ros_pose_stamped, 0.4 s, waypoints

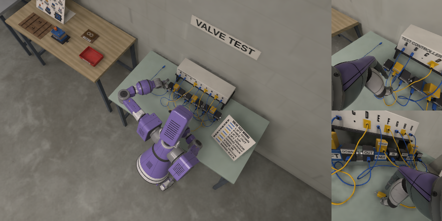R 394 223 34, 12 32 -94, 94 -35 0, 14, tips 15 26 124, 15 67 126, 6 43 74, -10 40 66. L 421 423 244, 30 -54 -79, -38 -82 42, 15, tips 15 -26 124, 15 -68 126, 6 -44 74, -10 -40 66. Base. Camera -331 -359 2198, 28 30 -91, 77 -64 2
right_pose: {position: {x: 0.3936, y: 0.2233, z: 0.0339}, orientation: {x: -0.808, y: -0.563, z: -0.142, w: 0.100}}
right_gripper: {position: 0.0142}
right_thumb: {thumb_x: 0.0153, thumb_y: 0.0261, thumb_z: 0.1245}
right_index: {index_x: 0.0154, index_y: 0.0674, index_z: 0.1258}
right_middle: {middle_x: 0.0062, middle_y: 0.0431, middle_z: 0.0739}
right_ring: {ring_x: -0.0098, ring_y: 0.0399, ring_z: 0.0660}
left_pose: {position: {x: 0.4209, y: 0.4229, z: 0.2441}, orientation: {x: 0.933, y: -0.148, z: 0.202, w: 0.256}}
left_gripper: {position: 0.0145}
left_thumb: {thumb_x: 0.0148, thumb_y: -0.0263, thumb_z: 0.1241}
left_index: {index_x: 0.0153, index_y: -0.0678, index_z: 0.1256}
left_middle: {middle_x: 0.0061, middle_y: -0.0439, middle_z: 0.0736}
left_ring: {ring_x: -0.0098, ring_y: -0.0402, ring_z: 0.0656}
base: {forward: 0.0000, left: 0.0000, turn_left: 0.000}

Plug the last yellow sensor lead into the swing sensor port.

right_pose: {position: {x: 0.3966, y: 0.2306, z: 0.0159}, orientation: {x: -0.817, y: -0.549, z: -0.144, w: 0.098}}
right_gripper: {position: 0.0143}
right_thumb: {thumb_x: 0.0157, thumb_y: 0.0263, thumb_z: 0.1244}
right_index: {index_x: 0.0160, index_y: 0.0675, index_z: 0.1258}
right_middle: {middle_x: 0.0058, middle_y: 0.0438, middle_z: 0.0733}
right_ring: {ring_x: -0.0098, ring_y: 0.0398, ring_z: 0.0659}
left_pose: {position: {x: 0.4212, y: 0.4227, z: 0.2443}, orientation: {x: 0.933, y: -0.149, z: 0.203, w: 0.257}}
left_gripper: {position: 0.0146}
left_thumb: {thumb_x: 0.0148, thumb_y: -0.0265, thumb_z: 0.1248}
left_index: {index_x: 0.0143, index_y: -0.0674, index_z: 0.1251}
left_middle: {middle_x: 0.0057, middle_y: -0.0442, middle_z: 0.0733}
left_ring: {ring_x: -0.0098, ring_y: -0.0402, ring_z: 0.0657}
base: {forward: -0.0001, left: -0.0009, turn_left: 0.000}
